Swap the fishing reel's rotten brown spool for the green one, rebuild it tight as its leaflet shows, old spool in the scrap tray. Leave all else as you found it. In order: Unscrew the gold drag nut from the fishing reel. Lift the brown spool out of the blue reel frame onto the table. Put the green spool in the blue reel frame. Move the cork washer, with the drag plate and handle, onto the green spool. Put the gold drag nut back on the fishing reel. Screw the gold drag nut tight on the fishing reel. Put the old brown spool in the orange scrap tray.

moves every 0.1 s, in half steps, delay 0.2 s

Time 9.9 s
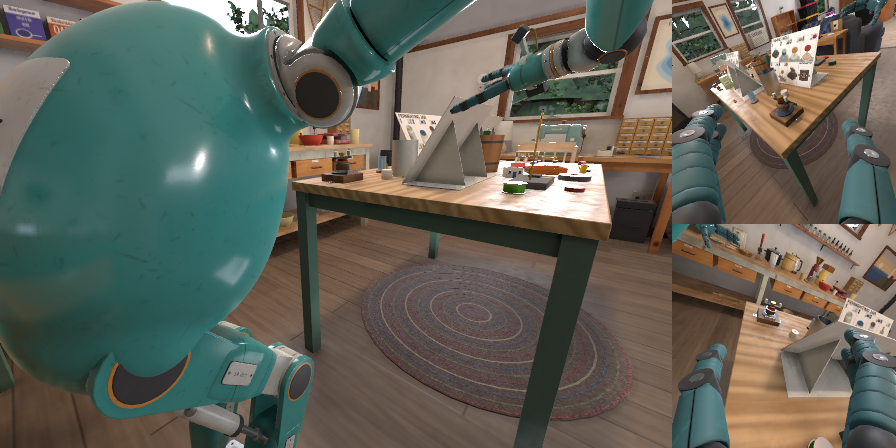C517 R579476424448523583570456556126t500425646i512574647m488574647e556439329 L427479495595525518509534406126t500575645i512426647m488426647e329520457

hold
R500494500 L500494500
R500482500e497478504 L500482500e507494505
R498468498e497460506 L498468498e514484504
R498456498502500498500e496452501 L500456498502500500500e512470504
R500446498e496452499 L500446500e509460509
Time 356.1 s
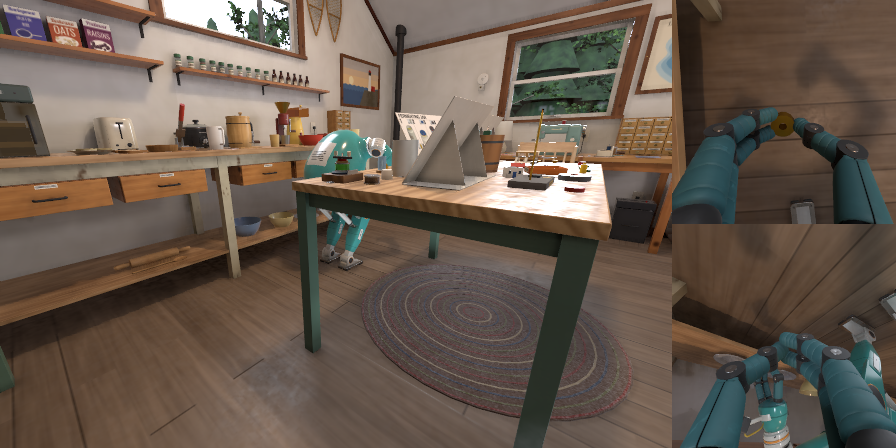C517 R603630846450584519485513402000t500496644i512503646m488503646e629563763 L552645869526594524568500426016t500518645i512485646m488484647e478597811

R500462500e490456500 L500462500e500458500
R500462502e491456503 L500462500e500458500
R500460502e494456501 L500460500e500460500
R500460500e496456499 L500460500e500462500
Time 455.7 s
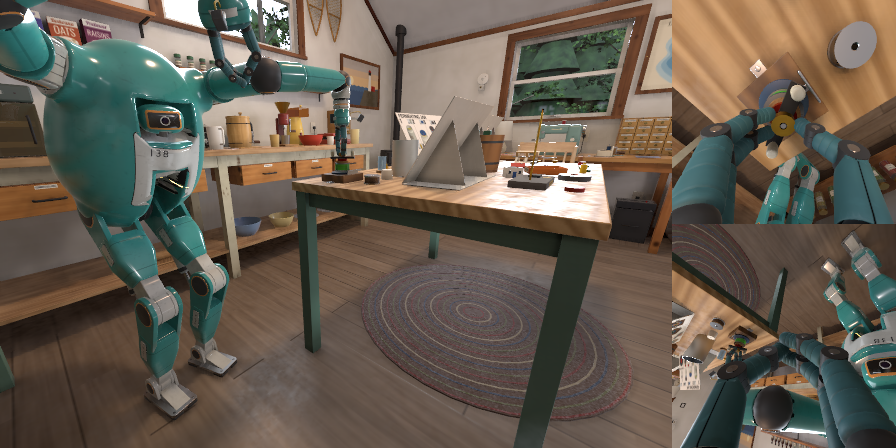C517 R450468413504584554402513487000t500497645i512503646m488503646e388453352 L505514519500600499511499401019t500519645i512483646m488483646e451458466

Rt500503499i500497499m500497499
Rt500504499
hold
Rt500502499i500498499m500498499
Rt500500499i500499500m500500499
Rt500499500
Rt500502499i500498499m500498499
Rt500505499i500496498m500496499
Rt500505498
Rt500503499i500498499m500498499
Rt500499500i500500499m500499500
Rt500499500
Rt500501499i500498499m500498499
Rt500503499i500497499
Rt500504498m500497498
Ri500497499 L500500502502510500500t500486494i500508497m500509497
Rt500503499 L500500502502532500500t500485494i500509497
Rt500503499 L500500502500550500500t500484493i500510497m500510496
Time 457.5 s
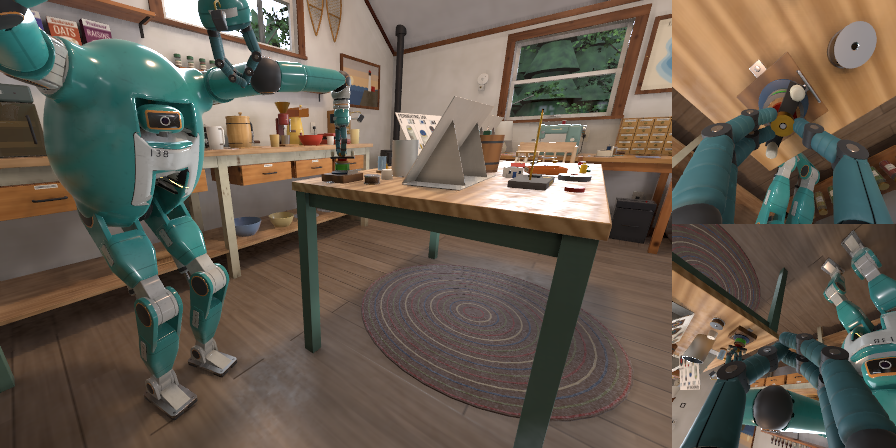C517 R450468413504584554402513487000t500496645i512503646m488503646e388453352 L505514519500600500511500401016t500518645i512485645m488484646e451458466

L500500502500558500500
L502500502502560500500e502496500
L500500502502562502500
L497500504502552502500
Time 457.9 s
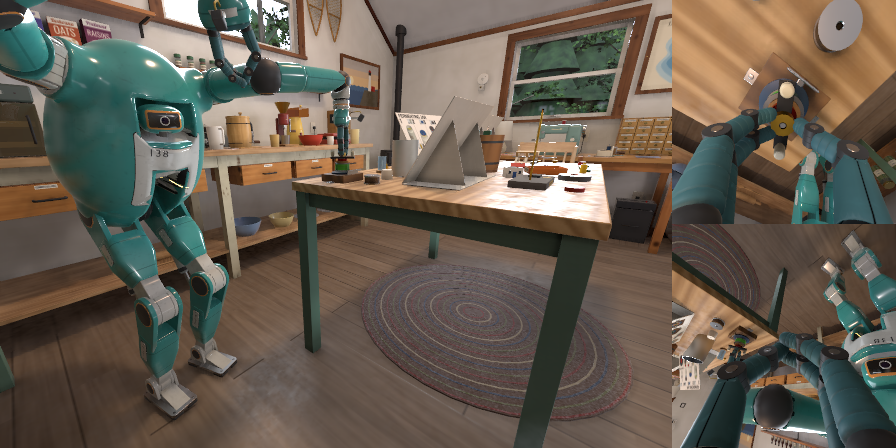C517 R450468413504584554402513487000t500497645i512503646m488503646e388453352 L505514519500600500480500402017t500518645i512484646m488484646e451458466

L497500506500528500500t500484494i500506498m500512496
hold
L500500502500502500500t500485494m500509497
hold
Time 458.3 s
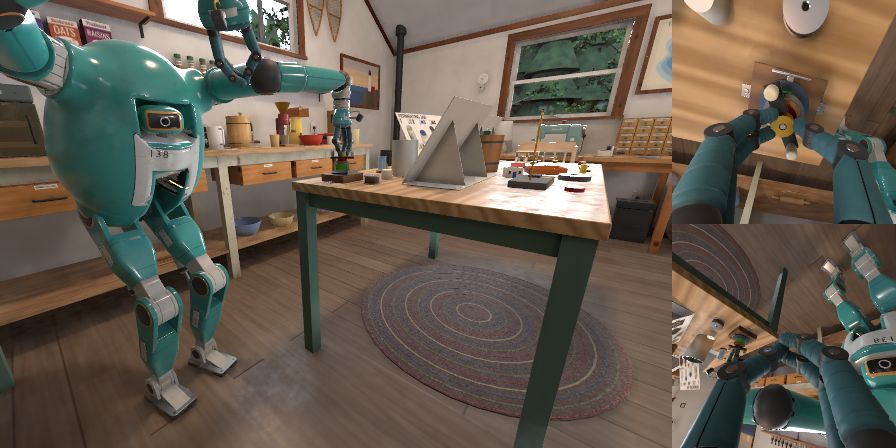C517 R450468413504584554402513487000t500497645i512503646m488503646e389453352 L505514518500600500448500415015t500518645i512486646m488484645e451458466

Lt500486494m500508497
Lt500487495i500506498
hold
hold
hold
Lm500507498
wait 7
Lt500488496
L499500504500504500500t500484493i500509496m500510496
L499500504500516500500t500476488i500515493m500517493
L500500502502528500500
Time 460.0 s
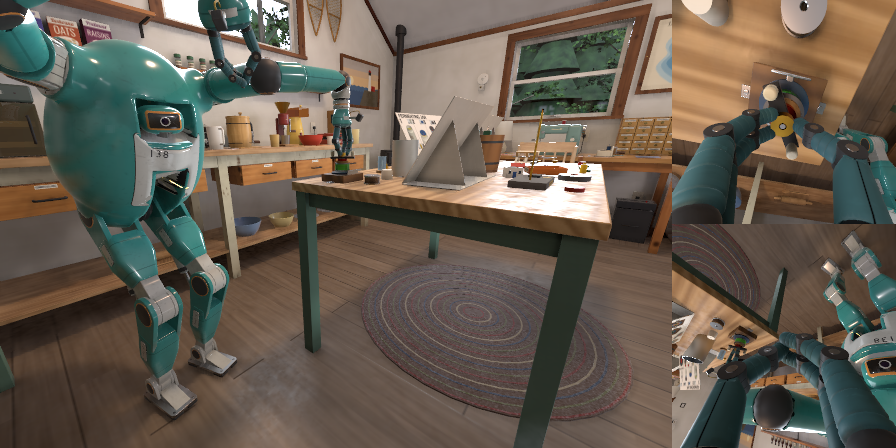C517 R450468413504584554402513487000t500497645i512503646m488503646e389453352 L505514518500600500447500415016t500518645i512485646m488484646e451458466

L502500502502532500500t500475488i500516493
L502500502500530500500
hold
L504500501500506500500
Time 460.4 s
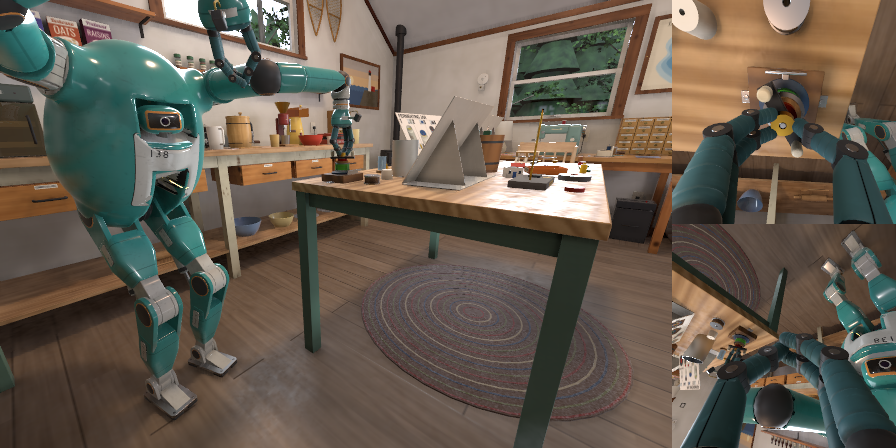C517 R450468413504584554402513487000t500497645i512503646m488503646e389453352 L504514519500600500432500427014t500517645i512485645m488486645e451459466

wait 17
L504498501t500486494i500510496m500508497
L504494501t500499500i500501500m500501500
L502480500t500501500i500499500m500499500
L502466500
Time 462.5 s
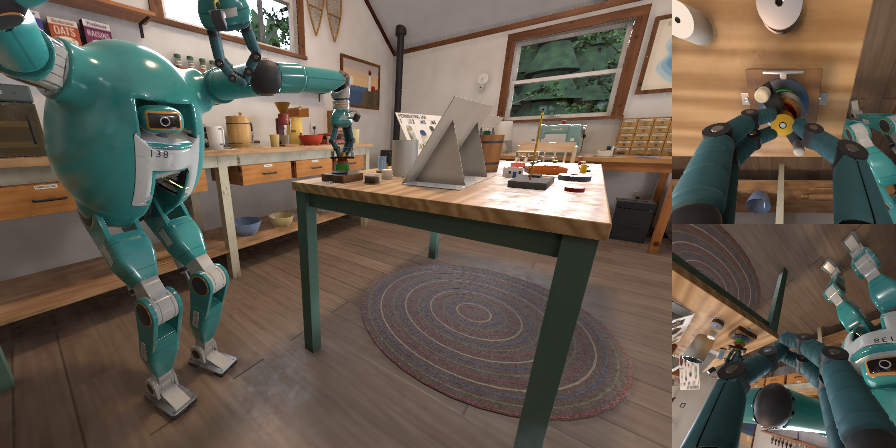C517 R450468413504584554402513487000t500497645i512503646m488503646e389453352 L504514519499600500429499430015t500518645i512484646m488486645e451459466

L500466500t500500499i500498499m500499499
L500476500t500504500i500495500m500494500
L500482500t500512501i500487501m500486501
L500488500m500487501
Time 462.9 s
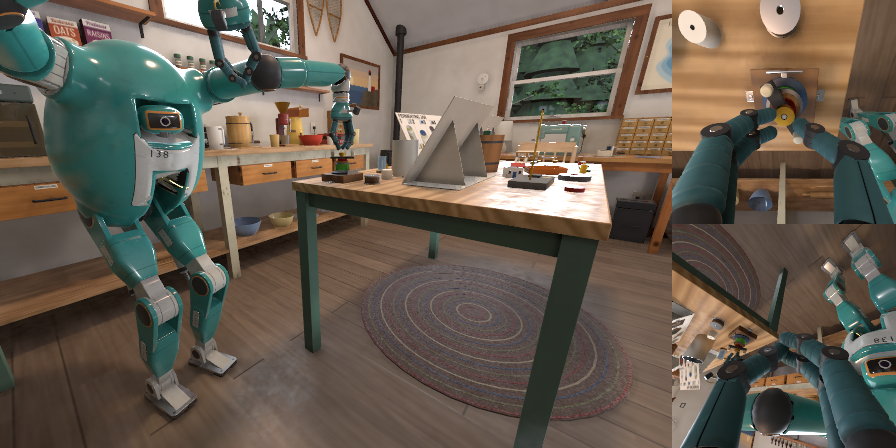C517 R450468413504584554402513487000t500497645i512503646m488503646e389453352 L505508519500600500428500431019t500519645i512482645m488484645e451455466

Lm500490501
Lt500504500
L500500500i500498500
hold
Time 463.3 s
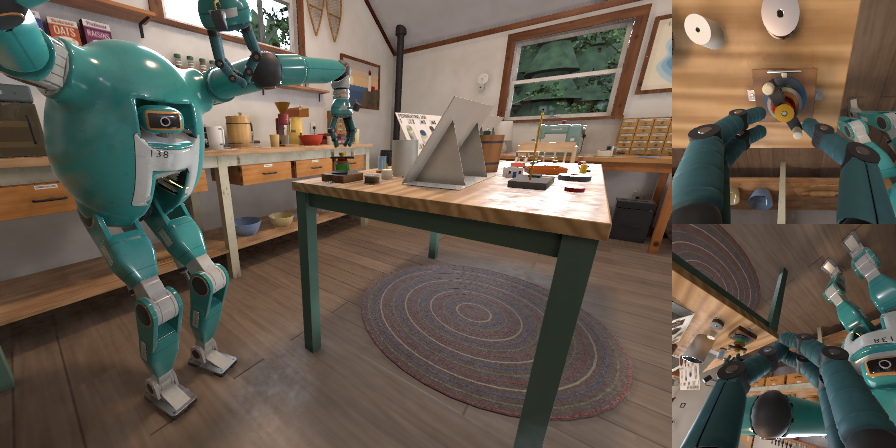C517 R450468413504584554402513487000t500497645i512503646m488503646e389453352 L505506519500600500428500431041t500530646i512472646m488472646e451454466

Lm500499500
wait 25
L500478500498500498500t500502500i500498500m500498500e498480500
L502458498497502495500t500504500i500495500m500496500e500466502
L516446486493504493500t500506500i500493500m500494500
L535450471489504492500t500504500i500496500m500496500
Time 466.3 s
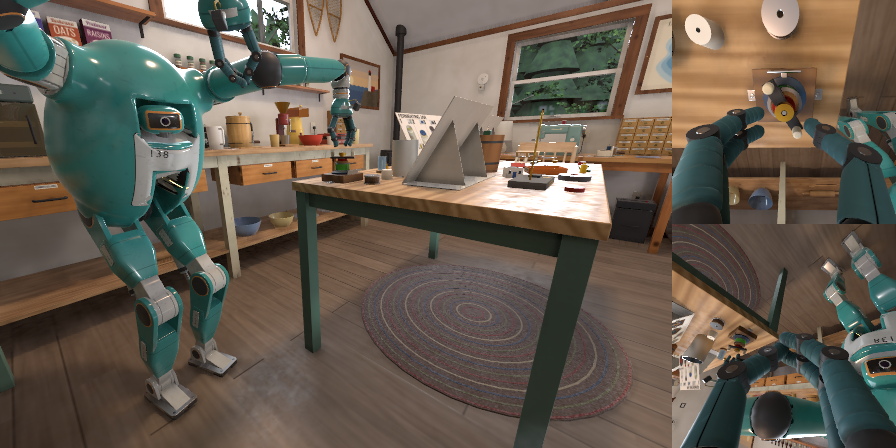C517 R450468413504584554402513487000t500497645i512503646m488503646e388453352 L505504519500600499428500431044t500531645i512470646m488470647e451453466

L558464457489504490500t500507500i500493500m500492500
L571488447489504490500t500504500i500496500m500496500
L574512445489504490500t500509500i500491500m500491500
L567534450487504490500t500503500i500496500m500497500e512508514
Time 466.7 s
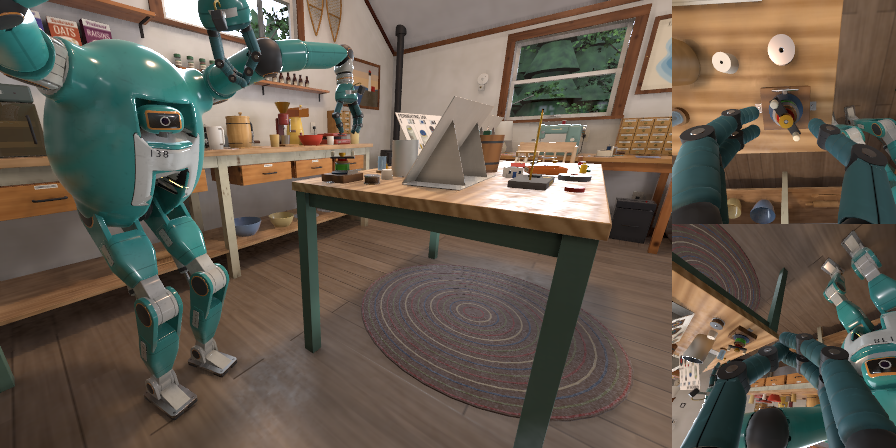C517 R450468413504584554402513487000t500497645i512503646m488503646e388453352 L512494513506600493426500433055t500537645i512464646m488465647e452446468

L548562465488504488500t500508500i500492500m500492500e509522507
L528584478488504488500t500503500i500497500m500496500e506538501
L512590490489504490500t500506500i500494500m500494500e501544496
L502584498491504493500e500542498
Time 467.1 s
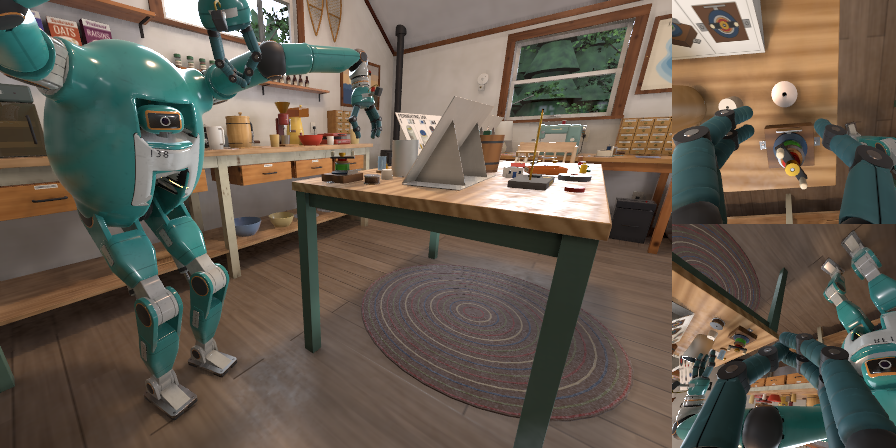C517 R450468413504584554402513487000t500497645i512503646m488503646e388453352 L526501502513598484424499435068t500543646i512458646m488458647e455448472

L500566502493502493500t500504500i500496500m500496500
L500548500497502495500
L500524500498502498500
hold
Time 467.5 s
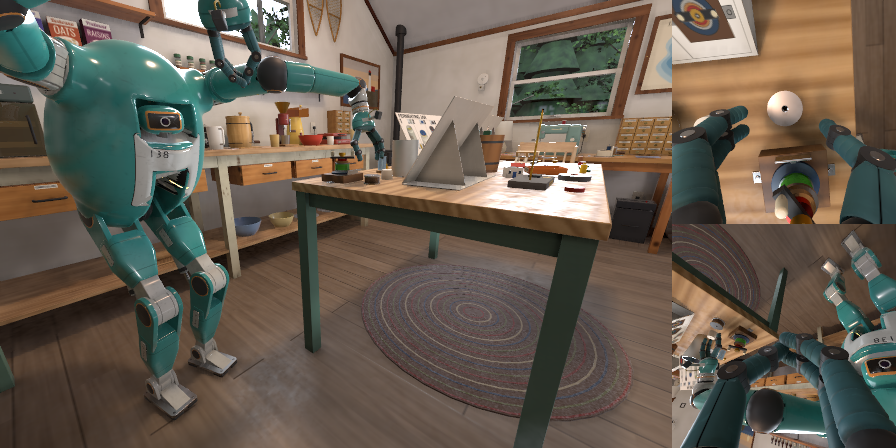C517 R450468413504584554402513487000t500497645i512503646m488503646e389453352 L528519501518595477422499437079t500549646i512452647m488452647e455457471

hold
hold
hold
hold
hold
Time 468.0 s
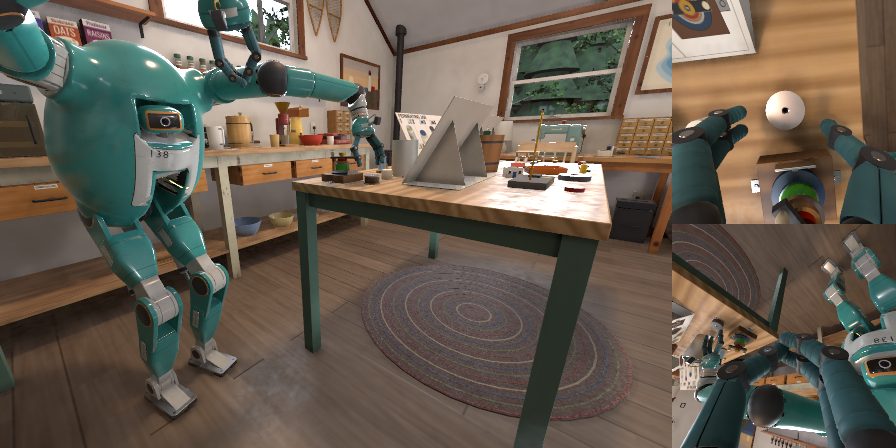C517 R450468413504584554402513487000t500497645i512503646m488503646e389453352 L528522501519595476422500438082t500550646i512451646m488451647e455459471

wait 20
L501522494
L504542490
L506548489
L507542491
L505536493
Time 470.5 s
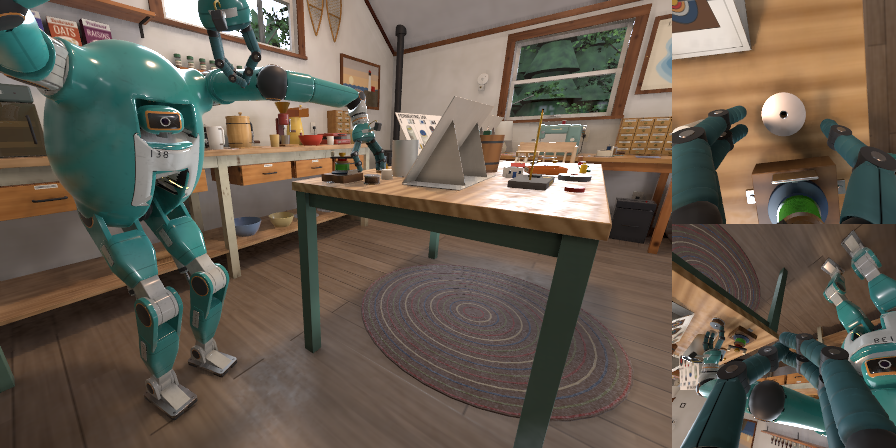C517 R450468413504584554402513487000t500497645i512503646m488503646e389453352 L528528499519595476422500438082t500550646i512451646m488451647e455461471

L505530495
L503518496
hold
L500500500
